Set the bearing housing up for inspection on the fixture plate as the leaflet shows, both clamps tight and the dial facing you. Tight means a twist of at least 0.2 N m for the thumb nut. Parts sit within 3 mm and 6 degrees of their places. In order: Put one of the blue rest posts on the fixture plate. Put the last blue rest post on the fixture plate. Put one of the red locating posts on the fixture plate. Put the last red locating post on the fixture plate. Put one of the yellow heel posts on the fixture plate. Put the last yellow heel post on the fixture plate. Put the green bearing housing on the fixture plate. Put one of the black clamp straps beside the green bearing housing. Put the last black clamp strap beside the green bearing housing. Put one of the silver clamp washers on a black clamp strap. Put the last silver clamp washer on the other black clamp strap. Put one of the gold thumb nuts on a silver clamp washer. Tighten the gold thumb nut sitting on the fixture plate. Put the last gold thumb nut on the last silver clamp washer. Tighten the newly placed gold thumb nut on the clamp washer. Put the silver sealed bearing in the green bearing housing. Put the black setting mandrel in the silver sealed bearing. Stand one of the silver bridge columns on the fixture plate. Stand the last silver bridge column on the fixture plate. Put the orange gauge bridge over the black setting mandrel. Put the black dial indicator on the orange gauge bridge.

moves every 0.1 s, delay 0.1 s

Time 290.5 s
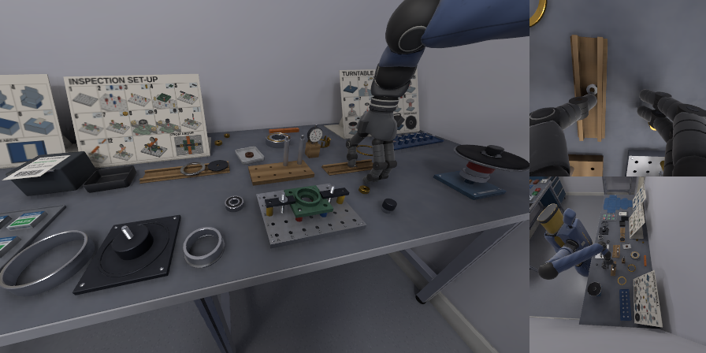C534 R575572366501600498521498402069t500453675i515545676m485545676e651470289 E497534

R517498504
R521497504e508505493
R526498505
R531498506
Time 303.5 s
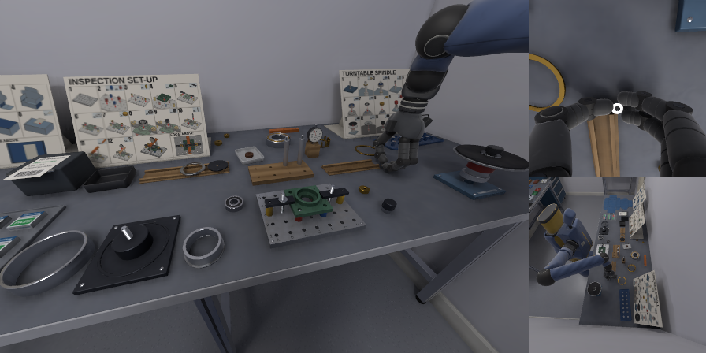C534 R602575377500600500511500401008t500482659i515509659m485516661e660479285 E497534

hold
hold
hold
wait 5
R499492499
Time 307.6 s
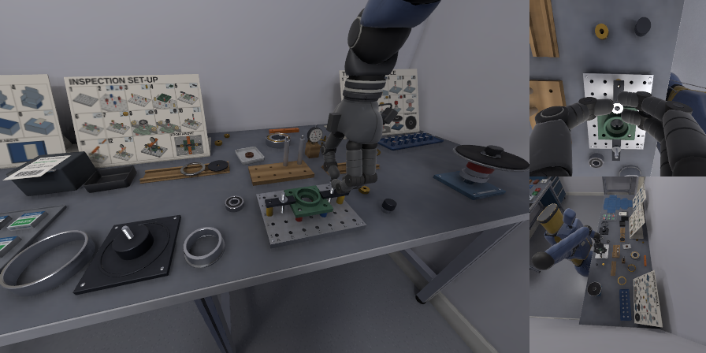C534 R541558331501600500517500401008t500482659i515508659m485516661e640456283 E497534

hold
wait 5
R499500498
R499501497
R499501497
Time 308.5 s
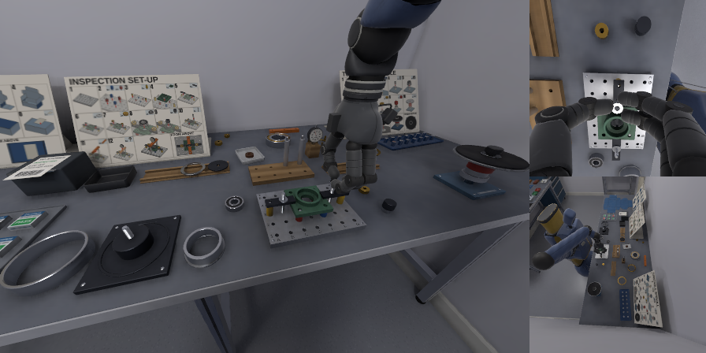C534 R541559330501600500517500401008t500482659i515509659m485516661e641456283 E497534

R499501498
hold
R500500499
hold
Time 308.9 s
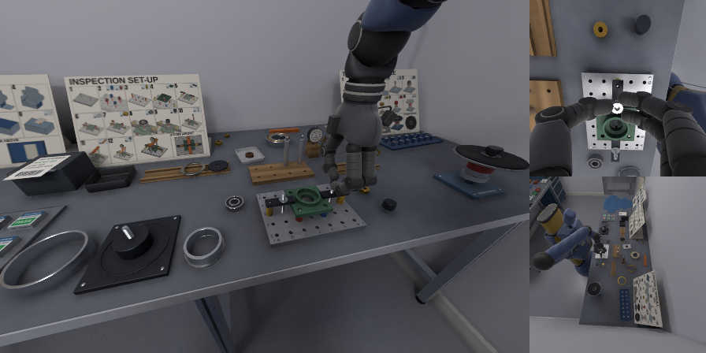C534 R541559330501600500517500401008t500482659i515509659m485516661e641457283 E497534

R499499499
hold
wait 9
R499501499
R499502500
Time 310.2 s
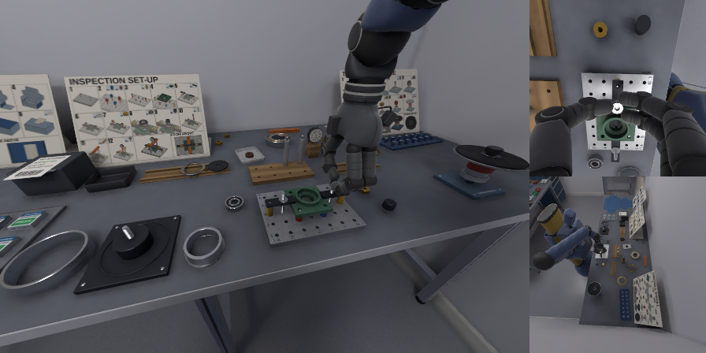C534 R541559330501600500517500401008t500482659i515509659m485516661e641457284 E497534

R499502500
R499502499
hold
R500502498
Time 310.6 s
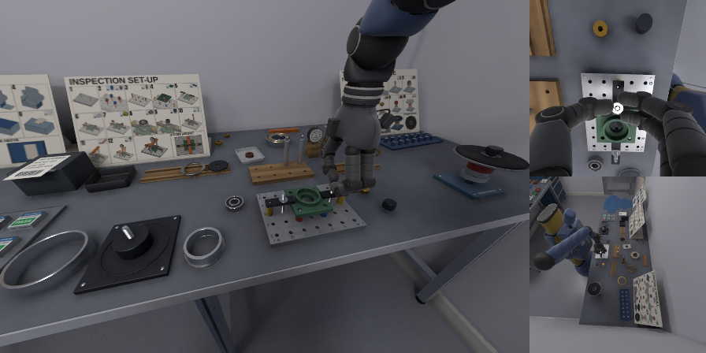C534 R541561330501600500517500401007t500482659i515509659m485515660e641457284 E497534

R499502499
R499498499t500503498m500498499
hold
hold
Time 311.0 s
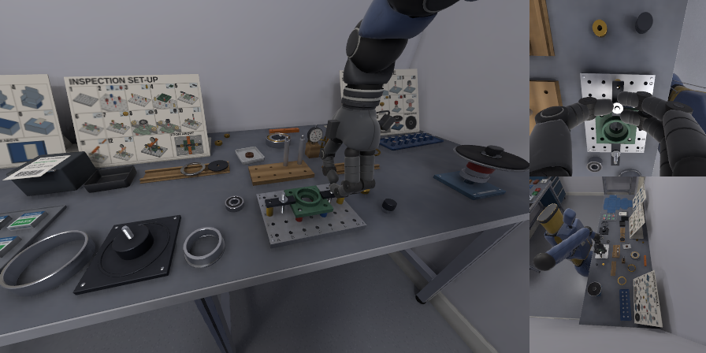C534 R541561330501600500517500401007t500482659i515509659m485515660e641458285 E497534

hold
hold
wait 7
R500500499t500502499m500498500
Rt500501500m500499500
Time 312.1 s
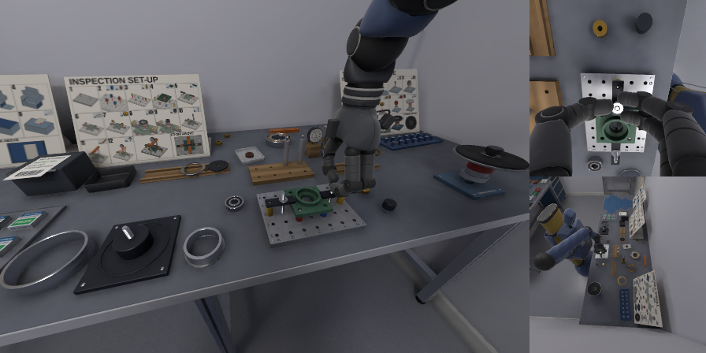C534 R541561330501600500517500401007t500482659i515509659m485515660e641458285 E497534

Rt500499500i500501500m500501500
Rt500498500i500503500m500502500
Rt500496500i500504500m500504500
Rt500496500i500507500m500505500
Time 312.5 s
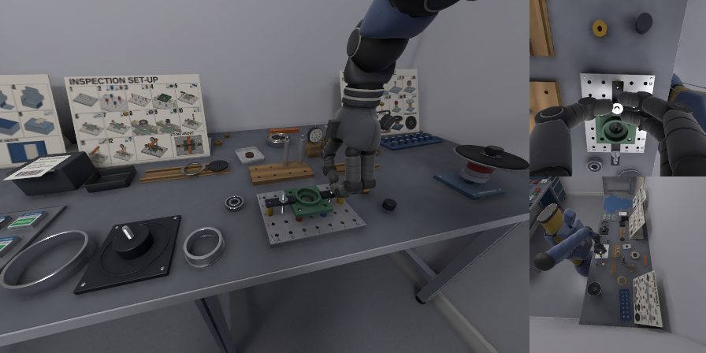C534 R541561330501600500517500401009t500481659i515510659m485516660e641458285 E497534

Rt500498500i500508501m500503500
Rm500501500
Rt500501500
Rt500501499
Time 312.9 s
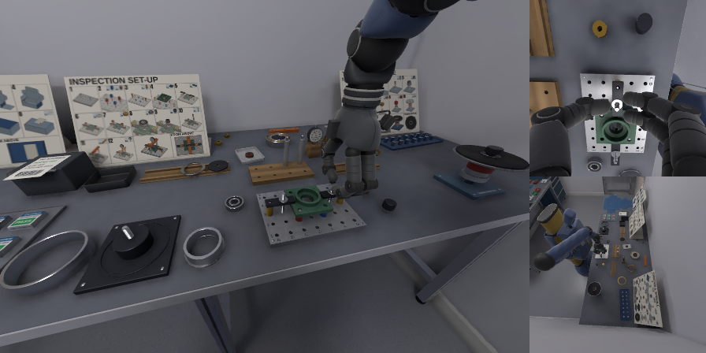C534 R541561330501600500517500401018t500478659i515517660m485520661e641458285 E497534

Ri500501500
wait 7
R499492499t500493500i500508500m500507499
R500485500
R505482502500498500500m500506500
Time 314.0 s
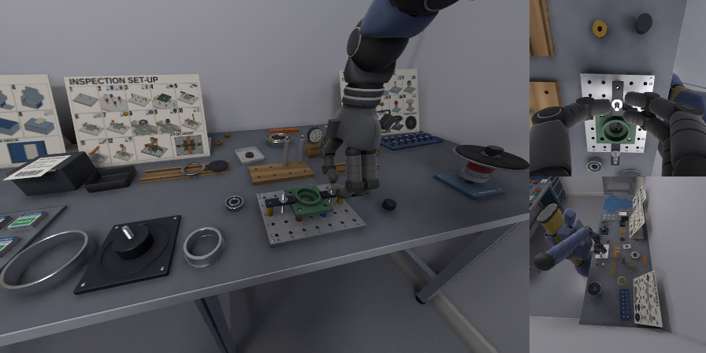C534 R541560330500600500517500401020t500478658i515520660m485521660e641458284 E497534

R511483506500495500500
R514489509500490500500
R515496509500485500500e508504493
R515500509500483499500
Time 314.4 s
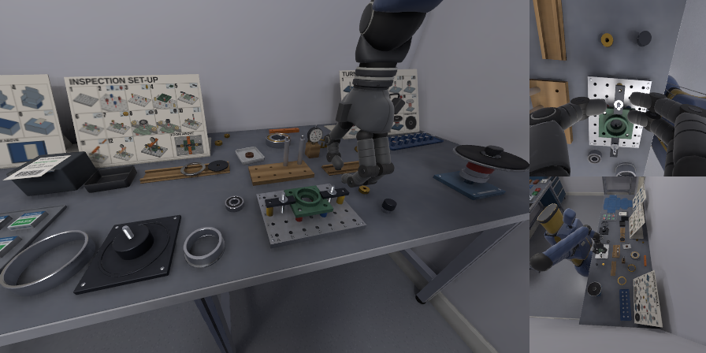C534 R545554333500600500524500403032t500472658i515527660m485526660e644458281 E497534

R514500507501482499500
R513500506501482499500
R513499506501482500500
R512500506500483500500e507504495
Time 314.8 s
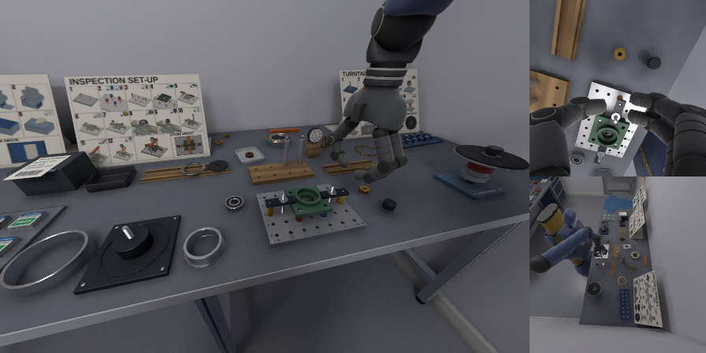C534 R551555336500600500549500413032t500472658i515527660m485526660e646460279 E497534

R512500506500483499500
R511500506501483499500
R512500506501483500500
R512500506500482500500
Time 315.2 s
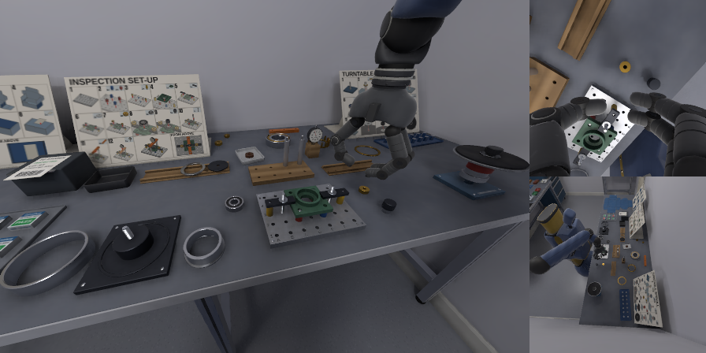C534 R557555339500600500569500428032t500472658i515527660m485526660e649461277 E497534

R512500507500482499500e505504497
R512501507500483499500
R513503507501483499500
R513508507501482500500
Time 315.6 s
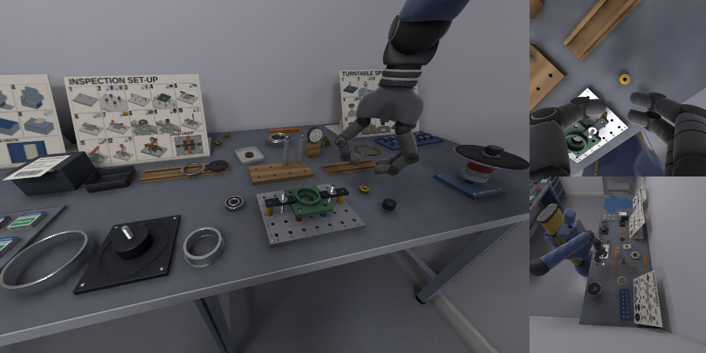C534 R563556342500600499586500448032t500472658i515527660m485526660e651463276 E497534

R512513506500484500500e509509501
R508520503500490500500
R503525501501496499500
R500525500
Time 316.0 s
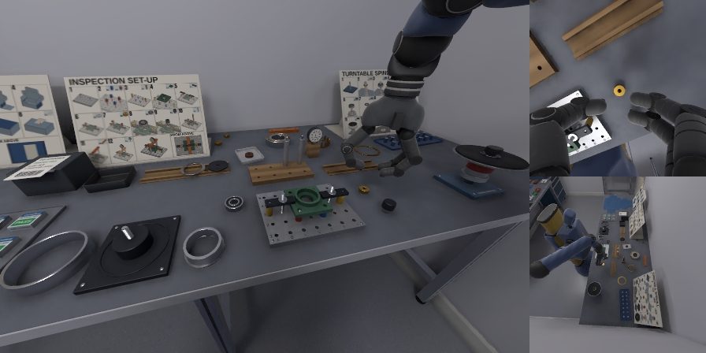C534 R567560345499600499594500467032t500472658i515527660m485526660e654467277 E497534

R499519499
R499514498e505508503
R499509498
R499504499
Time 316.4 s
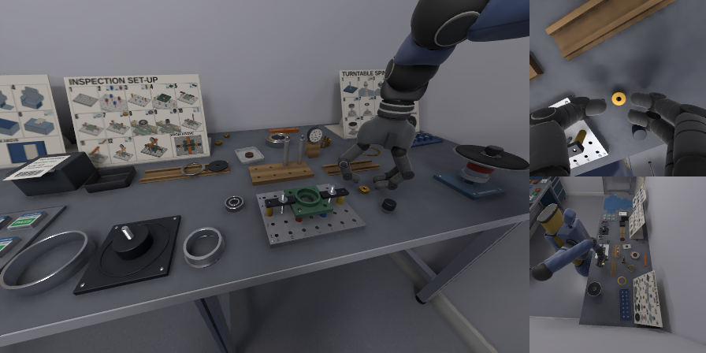C534 R568570345500600500595500469032t500472658i515527660m485526660e656470280 E497534

hold
R500499499
hold
hold
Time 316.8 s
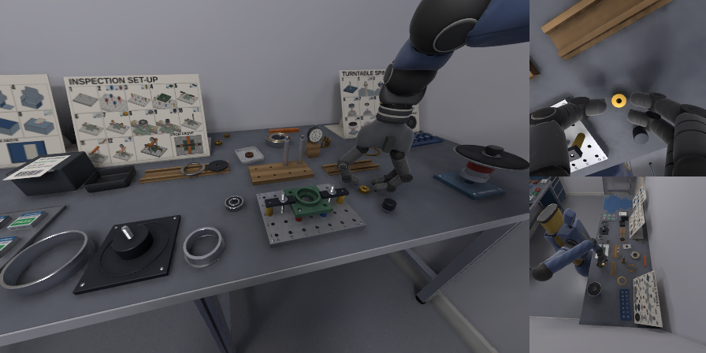C534 R568572345500600500595500469032t500472658i515527660m485526660e656471281 E497534

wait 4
R499499499
R499501499
R499503500
R499505500
R499505499
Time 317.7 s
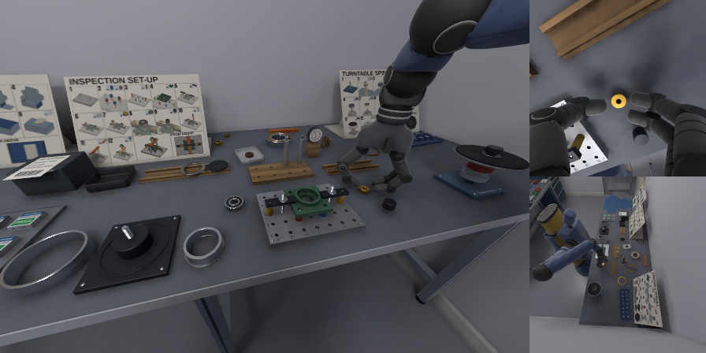C534 R568573345500600500595500469032t500472658i515527660m485526660e656471281 E497534

R499504499
R499504499
R499504500
R499504500
